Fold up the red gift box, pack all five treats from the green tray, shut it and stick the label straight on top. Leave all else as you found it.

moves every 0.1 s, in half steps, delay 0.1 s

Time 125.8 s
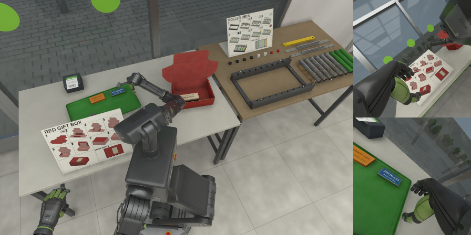C557 R424807514500600501458499591067t515506624i522588625m504588625r487588621l472590609e502788473 L387760316502579562497562421050t515486624i521421625m504420625r488420622l472418609e433785244

R368502488502494502500t500498500i499502500m500501500r500502500l500502499
R370496480500494502500
R374490474
R374490472500496504500
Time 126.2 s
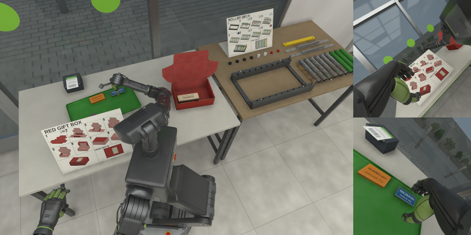C557 R400807512501600502456499590070t515504624i521589625m504589625r487590622l473589609e486783479 L387760316502579562497562421050t515486624i521421625m504420625r488420622l472418609e433785244

R372492472500494504500
R374496472500494502500
R384498474500494502500
R426498480
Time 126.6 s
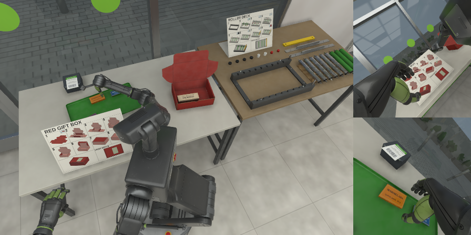C557 R373807507500600502453498588070t515504624i521590625m504589625r487590621l473589609e460783475 L386760316502579562498562421050t515486624i521421625m504420625r488420622l472418609e433785244

R472496490
hold
hold
hold
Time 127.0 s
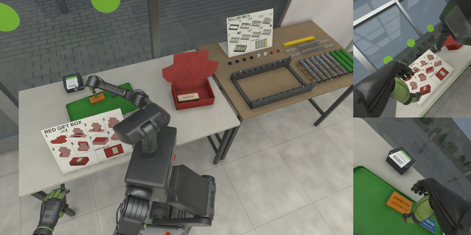C557 R367806506500600502452498588070t515504624i521590625m504589625r487590621l473589609e451782471 L387760316502579562497562421050t515486624i521421625m504420625r488420622l472418609e433785244

hold
R500500498
R500500498
hold
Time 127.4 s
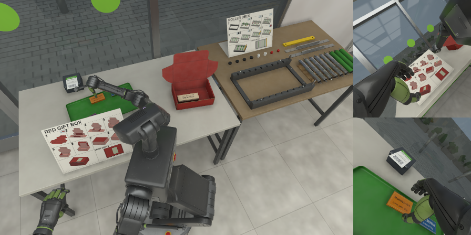C557 R367807505499600502452498588070t515504624i521590625m504589625r487590621l473589609e451783471 L386760316502579562498562421050t515486624i521421625m504420625r488420622l472418609e433785244

hold
hold
R504544498
R508584498
R506584500
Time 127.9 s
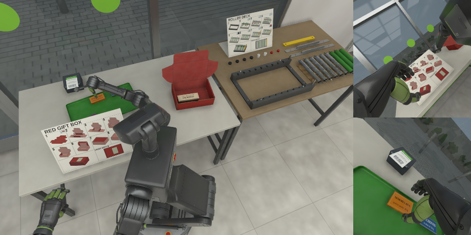C557 R367810505499600502452498588070t515504624i521590625m504589625r487590621l473589609e452784470 L386760316502579562497562421050t515486624i521421625m504420625r488420622l472418609e433785244

R502554502t500501500i500498500r500497500l499501500
R506524488t500506500i500496500m500498500
R514504476t500501500i500498500m499500500
R508498490t500507500i500495500m500497500
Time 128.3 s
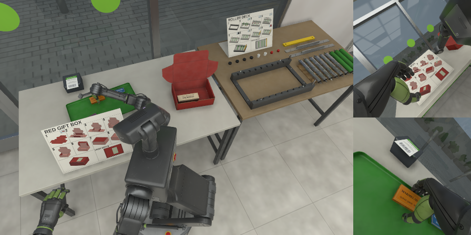C557 R368823505499600502452498588068t515506624i521588625m504589625r487588621l472589609e455789468 L386760316502579562498562421050t515486624i521421625m504420625r488420622l472418609e433785244

R496500510t500499500i501500500m500498500
R494508512
R498514504t500504500i500494500m500495500r500495500l500496500
Rt500505500i500494500l500491500
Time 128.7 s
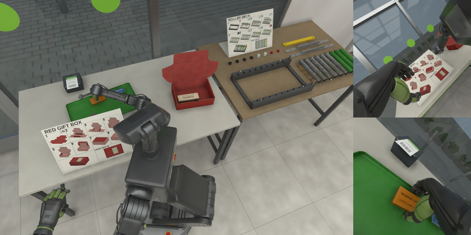C557 R368824505499600502452498588064t515508624i521586625m504587625r487588621l472590609e455789468 L386760316502579562498562421050t515486624i521421625m504420625r488420622l472418609e433785244

Rt500510500i500489500m500490500r500490500l500492500
R502498500t500511500i500501500m500488500r500488500l500490500
Rt500499500i500500501m500499500r500495500l500497500
R500500500t500508499i500497500r501500500
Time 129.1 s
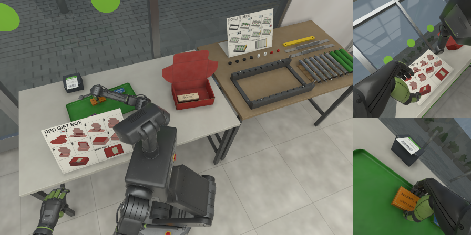C557 R368825505499600502452498588053t515511625i521579625m504579626r487579622l472579610e455789468 L387760316502579562497562421050t515486624i521421625m504420625r488420622l472418609e433785244

R500502500t500516498i500492499m500501499r500499500
Rt500519498i500491499m500497499r500497499
Rm500496499
Rt501518498i499490499m500494499l500498500
R502496500
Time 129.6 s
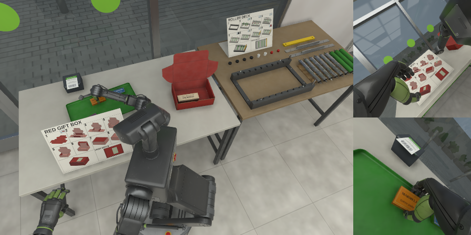C557 R367826505499600502452498588052t516513624i521579625m504580625r487580621l472578609e454789468 L386760316502579562498562421050t515486624i521421625m504420625r488420622l472418609e433785244

R502474500
R500448502i500490499
R500418502
R500408502
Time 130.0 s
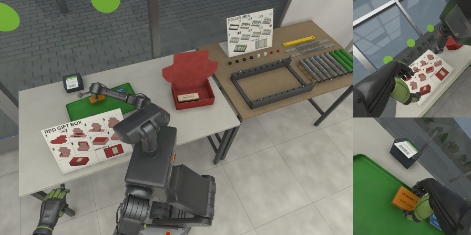C557 R367819505499600502452498588051t516513625i521579625m504579625r487579621l472576609e454788468 L386760316502579562498562421050t515486624i521421625m504420625r488420622l472418609e433785244

R500434502
R500474500
Rt499518497
hold
